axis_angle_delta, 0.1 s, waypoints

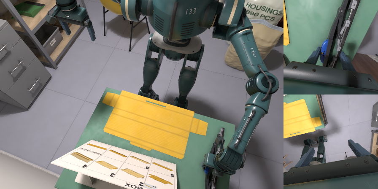R 326 -353 352, 0 0 -100, 0 -100 0, 110. L 593 336 14, 0 0 -100, 0 100 0, 62. Base. Camera 787 110 871, -45 -20 -87, -34 94 -4

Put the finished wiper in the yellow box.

right position: 0.0 0.0 -0.1
left position: -0.7 0.1 2.0; rotation: -0.20 0.82 0.54 0.3; gripper: 5.8
base: 0.0 0.0 0.0
